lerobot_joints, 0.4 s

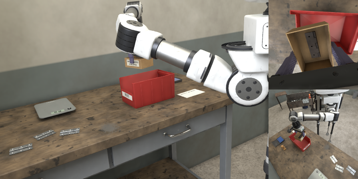R joints 3 112 82 75 70 102 -53, 651 -393 217, 0 0 -100, -49 -87 0, 78. Torso joints 629. Camera 342 683 413, 29 -91 -29, -96 -28 -9
{"j1.pos": 2.8, "j2.pos": 112.2, "j3.pos": 82.2, "j4.pos": 75.4, "j5.pos": 70.1, "j6.pos": 102.3, "j7.pos": -52.8, "grip.pos": 71, "t1.pos": 629.3}

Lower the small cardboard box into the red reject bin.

{"j1.pos": 6.6, "j2.pos": 110.4, "j3.pos": 83.0, "j4.pos": 74.8, "j5.pos": 71.9, "j6.pos": 101.6, "j7.pos": -43.9, "grip.pos": 70, "t1.pos": 629.3}
